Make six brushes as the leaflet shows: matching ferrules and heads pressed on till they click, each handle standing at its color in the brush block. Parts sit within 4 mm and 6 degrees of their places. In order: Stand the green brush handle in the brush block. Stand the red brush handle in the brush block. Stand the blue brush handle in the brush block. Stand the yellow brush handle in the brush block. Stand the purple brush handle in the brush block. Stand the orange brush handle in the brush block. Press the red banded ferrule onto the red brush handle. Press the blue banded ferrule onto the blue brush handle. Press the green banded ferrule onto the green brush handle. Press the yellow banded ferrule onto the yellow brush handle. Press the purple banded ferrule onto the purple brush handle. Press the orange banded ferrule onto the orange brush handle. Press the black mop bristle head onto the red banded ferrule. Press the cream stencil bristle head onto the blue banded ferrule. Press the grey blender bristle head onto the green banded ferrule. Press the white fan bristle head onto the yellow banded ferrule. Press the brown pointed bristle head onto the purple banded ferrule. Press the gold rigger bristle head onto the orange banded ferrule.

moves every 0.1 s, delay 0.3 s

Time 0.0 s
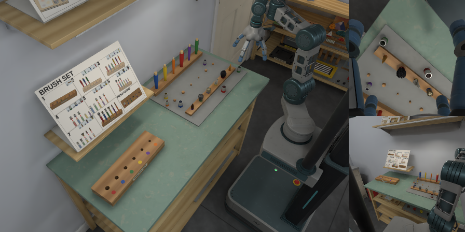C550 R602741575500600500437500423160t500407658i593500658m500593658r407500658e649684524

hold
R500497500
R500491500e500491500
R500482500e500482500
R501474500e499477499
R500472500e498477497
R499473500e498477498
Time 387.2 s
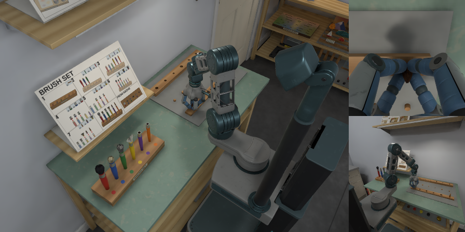C550 R524783513499600500401499486012t500487656i514500656m500518658r484500657e545669464

R497462496t500518489i473502482m499467478r530502480
R493462490t500520488i470502479m499464475r533502477
R489465483500499499500t500521487i469502478m499462473r534502476
R485468478i470502478m499462473r534502475
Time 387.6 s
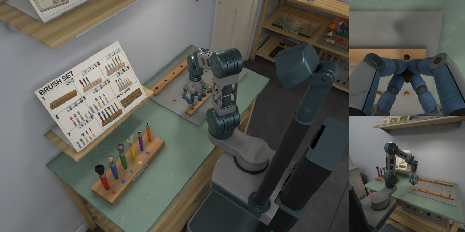C550 R524770512499600500401499486012t500487656i514500656m500518658r484500657e548667455

R483471474499499500500t500520487i470502478m499463473r534502475
R481473472499499500500i470502479m499463474r534502476
R480473471i470502479m499462473r534502476
R478474469499499500500i470502479m499462473r534502476
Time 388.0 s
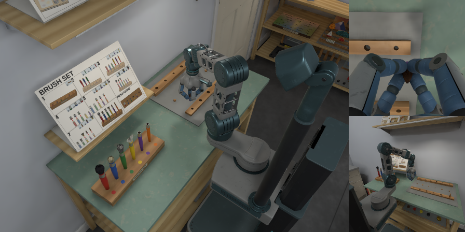C550 R518756503500600501401500485011t500487656i514500656m500518658r484500657e550666442

R477476469i470502478m499462472r535502475e500501480
R476481469499499500500i470502478m498462472r535502475
R474486469i470503479m498462473r535503475
R472490468i470503479m498462473r535503475
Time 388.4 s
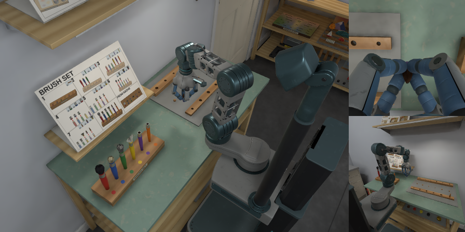C550 R509744490499600501401500484011t500487656i514500656m500518658r484500657e552667432

R472493467500499500500i470503479m498462473r535503475
R471496466t499519488i470503479m498462472r535503475
R470496466i470503479m498462472r535503475
R470495466i470503479m498462472r535503475
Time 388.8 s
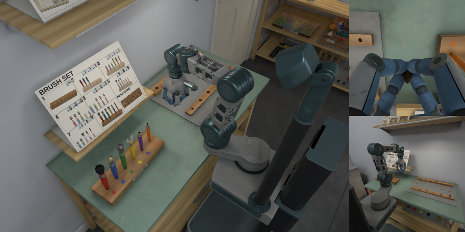C550 R498739476500600501401500483011t500487656i514500656m500518658r484500657e551667427

R471494466499499500500t499519488i470503479m498462472r535503474
R471495467t499519488i470503479m498462472r535503474
R470497469i470503479m498462472r535503474
R467498471t499519489i471503479m498462472r535503474
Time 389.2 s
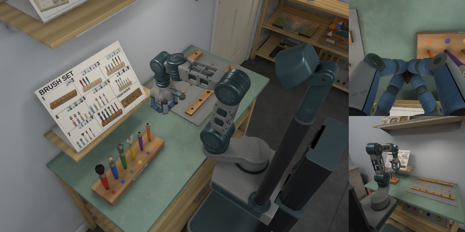C550 R485737461500600501402500482011t500487656i513500656m500518658r484500657e547666425

R465499474t499519489i471503479m498462472r535503474
R467501478t499519489i471503479m498462472r535503474
R471505483t499519489i471503480m498462472r535503474
R480510490t499519489i471503480m498461472r535503474
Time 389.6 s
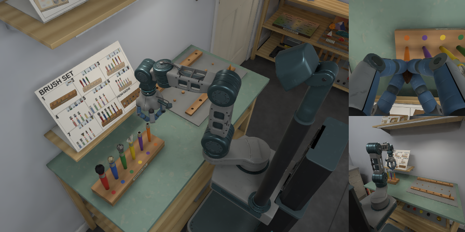C550 R471736448501600500402501482011t500487656i513500656m500518658r484500657e539666424

R488514496t499519489i471504480m498461472r536503474
R495512500t499516491i474504483m498464475r533504477
R498508500t499512494i481504488m497471481r527504483
R499504501t499512494i481504488m497469480r527504483
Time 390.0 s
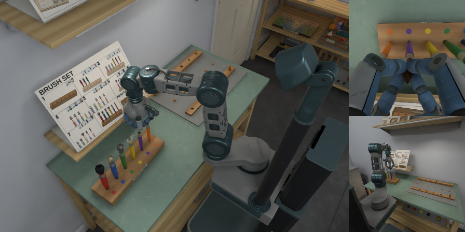C550 R462740443501600500402501482011t500487656i513500656m500518658r484500657e531667424

Rt499512494i481504488m497468479r527504482
Ri480504488m497468479r527504482
R501500500t499512494i481504489m497468479r527504483
Rt499512494i481504489m497468479r527504483
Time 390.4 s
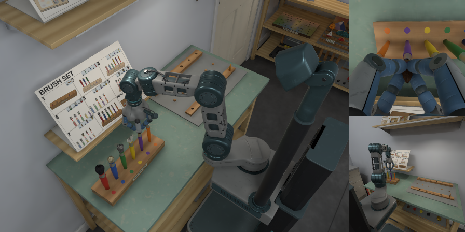C550 R461742443500600500402500482012t500487656i514500656m500518658r484500657e530668425

Rt499512494i481504489m497468479r527504483
Rt499511494i481504489m497468479r527504483
Rt499511494i481505489m497468479r527504483
Rt499511494i481505489m497468479r527504483
Rt499511494i482505489m497468479r527504483
Rt499511494i482505489m497468478r527504482
R500501500t499511494i482505489m497468478r527504482
R500503500t499511494i481505489m497468478r527504482
R500503500t499511494i481505489m497468478r528505482
R500502500t499511494i481505489m497467478r528505482
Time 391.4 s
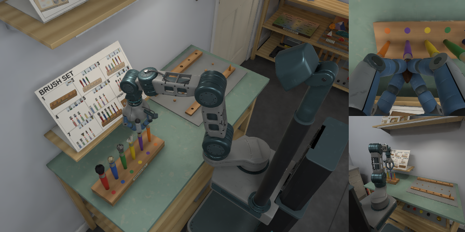C550 R462742443500600500402500482012t500487656i514500656m500518658r484500657e531668424

R500502500t499511494i481505489m497467478r528505482
R500502500t499511494i481505489m497467478r528505482
R500502501t499511494i481505489m497467477r528505481
R500502501t499511494i482505489m497467477r528505481
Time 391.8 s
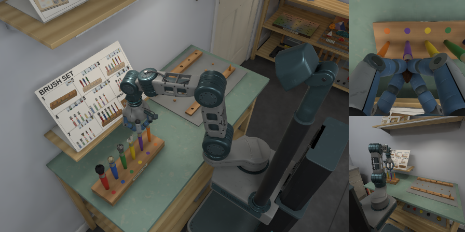C550 R462744443500600500402500482012t500487656i514500656m500518658r484500657e530668424

R500503500t499511494i482505489m497467477r528505481
R500503500t499511494i482505489m497467477r528505481
R500504500t499513493i478505486m497464474r531505478
Rt499515492i475505484m497461471r534504475
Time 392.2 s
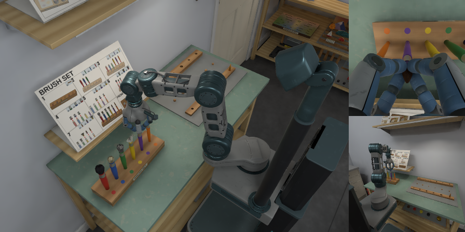C550 R461744443500600500402500482012t500487656i514500656m500518657r484500657e530668425

Rt499517490i472505481m497459468r537504472
Rt499517490i472505481m497461471r537504472
R500502500t499517490i473505481m497461471r535505474
Rt499517491i473505482m497461471r535505475
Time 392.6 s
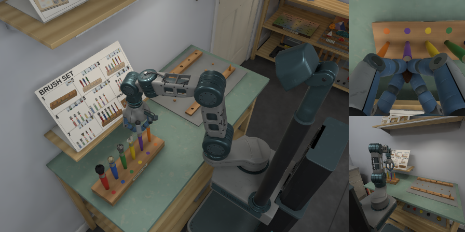C550 R461745443500600500402500482011t500487656i514500656m500517657r484500657e530668425

Rt499517491i473505482m497461471r535505475
R500504500t499517491i473505482m497461471r535505474
R500505500t499517491i473505482m497461471r535505474
R500507500t499516490i473505482m497461470r535505474
R500508500t499516491i473505483m497461471r535505475
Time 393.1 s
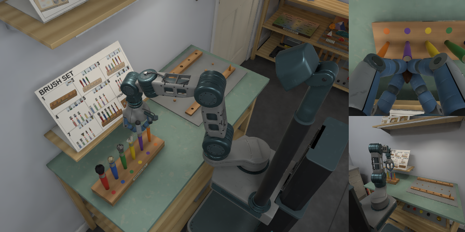C550 R461745443500600500402500482011t500487656i514500656m500517657r484500657e530668425

R500508500t499516491i474505483m497461471r535505475
R500507500t499516491i473505483m497461471r535505474e498501496
R500508500t499516491i473505482m497461470r535505474
R500509499t499516491i474505482m497461470r535505474
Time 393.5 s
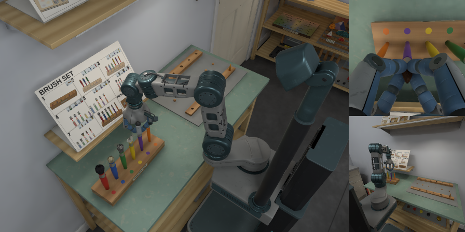C550 R461747443500600500402500482011t500487656i514500656m500517657r484500657e530668425

R500510500t500521486i469500477m500464475r534500476
hold
R500511499
hold
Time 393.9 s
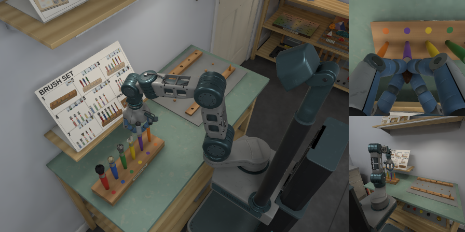C550 R461747444499600500402499482011t500487656i513500656m500518657r484500657e530668424

hold
R501508499
R501505499
R500502500
R500499500
R501497500
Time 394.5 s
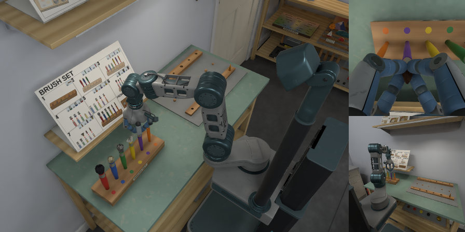C550 R461747443499600500402499482011t500488656i513500655m500518657r484500657e530668423

R501496500t500519489i472500481m500466478r531500479
R500497500t500514492i479500487m500473484r525500485
hold
hold
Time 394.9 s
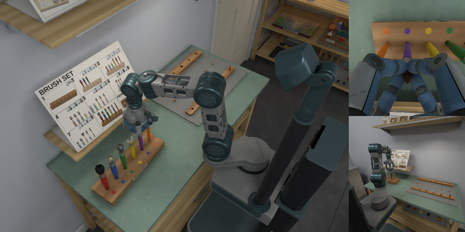C550 R462746443500600500402500482011t500488656i513500655m500518658r484500657e530668424

hold
R500501500
R500502500
R500502500
R500502500
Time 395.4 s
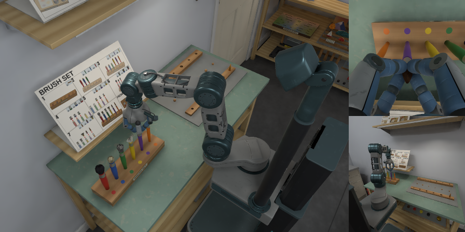C550 R461746443500600500402500482012t500487656i513500656m500518658r484500657e530668424

R501502500
hold
hold
hold
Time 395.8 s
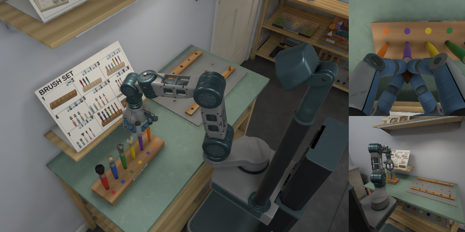C550 R461747443500600500402500482011t500487656i513500656m500518658r484500657e530668424

Rt500511494i483500490m500479488r519500489
Rt500504498i494500497m500493497r507500497
Rt500499500i501500500m500501500r499500500
Rt500497500i503500500m500503500r497500500
Rt500495500i505500500m500505500r495500500
Rt500485500i515500500m500512499r487500499
Rt500486501i514500501r487500500
Rt500490501i510500501m500506499r493500500
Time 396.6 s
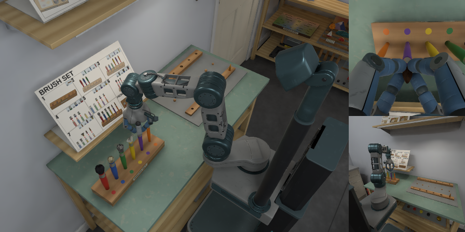C550 R462746443500600500402500482017t500485656i516500656m500521658r481500657e530668424

Rm500501500
hold
hold
hold
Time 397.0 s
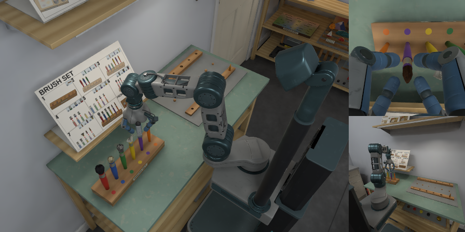C550 R462747443500600500402500482040t500471657i529500657m500530657r470500657e530668424

hold
R500498500
R500497500
R500494500
R500491501
R500487500
R500485500
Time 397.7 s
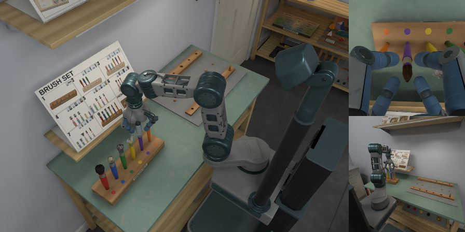C550 R462745443500600500402500482040t500471657i529500657m500530657r470500657e530668424

R500485500
R500486500
R500488500
R500491500
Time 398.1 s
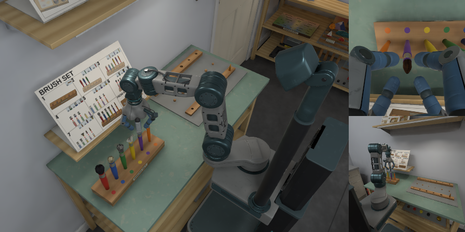C550 R462739443500600500402500482040t500471657i529500657m500530657r470500657e531668424

R500494500
R500496500
hold
hold
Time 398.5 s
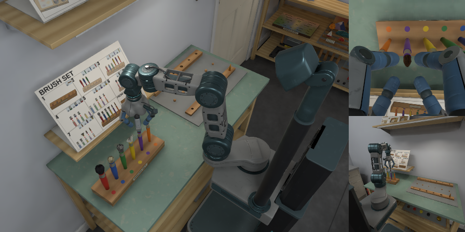C550 R462735443500600500402500482040t500471657i529500657m500530657r470500657e531668424

hold
R503500502
R506500505
R513500511
R520500517
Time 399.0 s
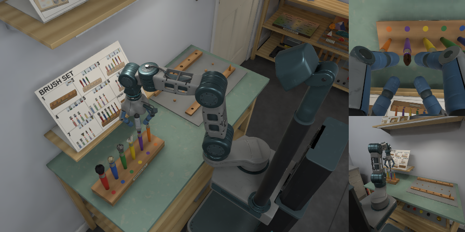C550 R462735443500600500402500482040t500471657i529500657m500530657r470500657e531667424

R528500523500501500500
R533500526
R535501529
R534502531500501500500
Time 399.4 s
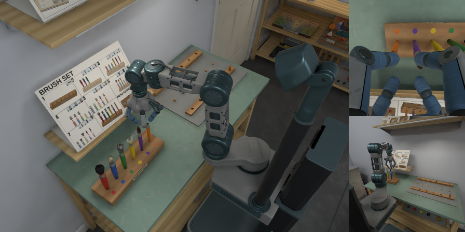C550 R470735450500600500402500482040t500471657i529500657m500530657r470500657e538667425

R533503532
R533504533
R531506534e507500504
R529507536
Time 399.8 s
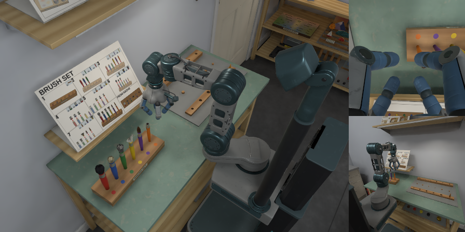C550 R484736463499600500401499483040t500471657i529500657m500530657r470500657e547666426

R528507536
R527507537
R527507536
R527507534
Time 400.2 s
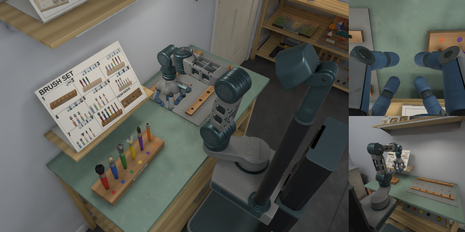C550 R497739478499600500401499483040t500471657i529500657m500530657r470500657e549666429

R527507534
R528506534501501499500
R529506536
R529507536
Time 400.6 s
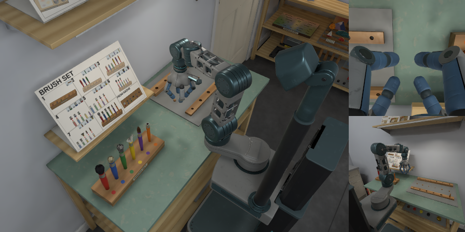C550 R509742494499600500401499483040t500471657i529500657m500530657r470500657e550666436

R529507536
R528506536
R527506536500501500500
R527508536
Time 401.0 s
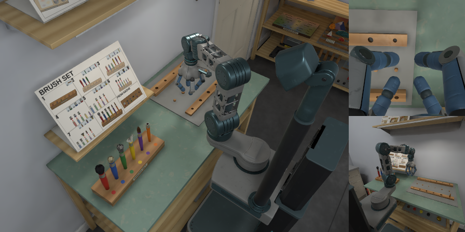C550 R521745509500600500401500484040t500471657i529500657m500530657r470500657e551666445

R527509536
R527508536
R528508536
R529509536
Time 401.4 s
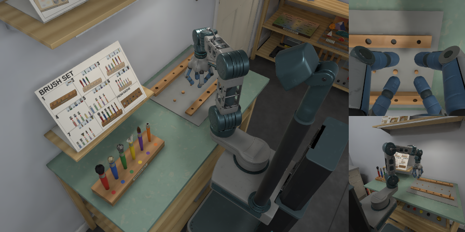C550 R532748525500600499401500485040t500471657i529500657m500530657r470500657e552666458

R528508535
R528507534
R528507534e508508529
R528507535
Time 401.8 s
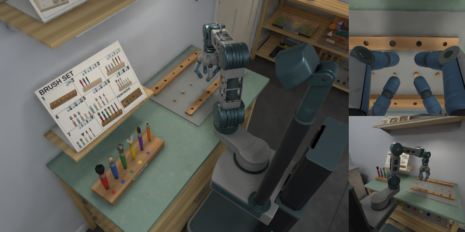C550 R544751540500600499401500485040t500471657i529500657m500530657r470500657e556668472

R527507536501501500500
R528508536
R528507535
R528506534
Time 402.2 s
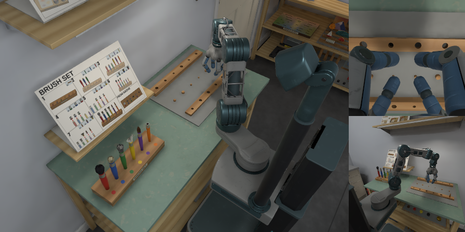C550 R556754555500600499401500485040t500471657i529500657m500530657r470500657e560672486

R528507534
R529508534
R528507535
R526507535
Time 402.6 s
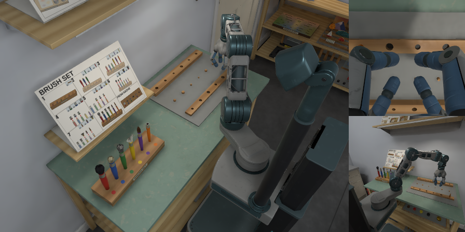C550 R568757570500600499401500485040t500471657i529500657m500530657r470500657e567679500

R522512531
R519517526
R514519521
R509518515
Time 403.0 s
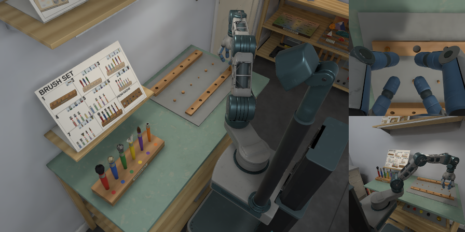C550 R579761585500600499401500485040t500471657i529500657m500530657r470500657e575690514

R505513510
R503507506
R502503503
hold
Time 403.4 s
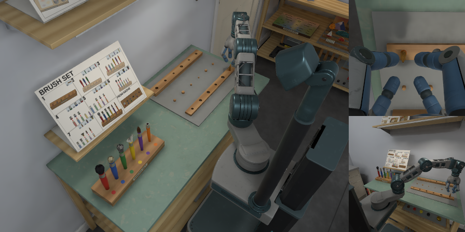C550 R584768592500600500401500485040t500471657i529500657m500530657r470500657e579698520

hold
hold
R500502500
R500505500
R500509500
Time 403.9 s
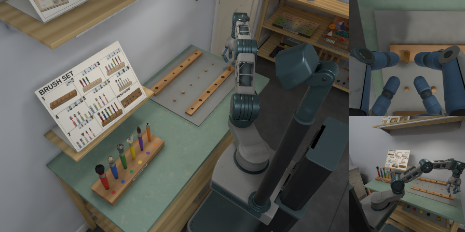C550 R584769593500600500401500485040t500471657i529500657m500530657r470500657e580699521

R500512500
R500516499
R500519499
R501520499
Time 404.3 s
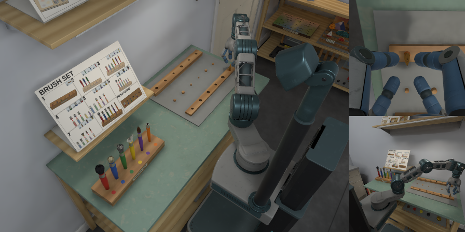C550 R584772593500600500401500485040t500471657i529500657m500530657r470500657e580700521

R501519499
R501515500
R500511500
R500507500
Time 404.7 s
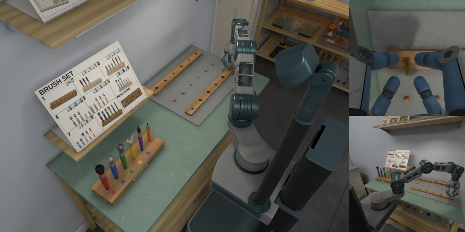C550 R585780592500600500401500485040t500471657i529500657m500530657r470500657e580701522

R499504500
hold
hold
hold
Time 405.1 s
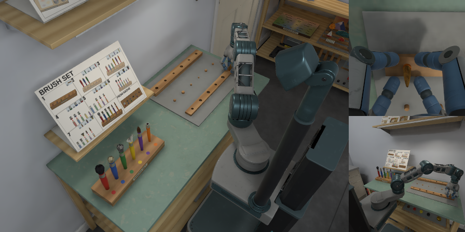C550 R585784592500600500401500485040t500471657i529500657m500530657r470500657e579702522

Rt500504500i496500500m500495500r504500500
hold
Rt500504500m500495500r504500500
Rt500504500i496500500m500495500r504500500
Rt500504500i496500500m500495500r504500500
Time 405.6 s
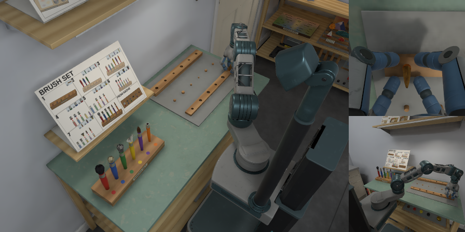C550 R584785592500600500401500485034t500473657i527500657m500527658r473500657e579702522

Rt500504500m500495500r504500500
Rt500504500i496500500m500495500r504500500
Rt500504500i496500500m500495500r504500500
Rt500504500m500495500r504500500
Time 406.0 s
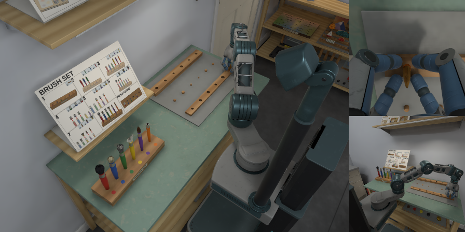C550 R584785592500600500401500485024t500478657i523500657m500521658r477500657e579702522

Rt500504500i496500500m500495500r504500500
Rt500504500i496500500m500495500r504500500
Rt500504500i496500500m500495499r504500500
Rt500505500i496500500m500500499r505500500
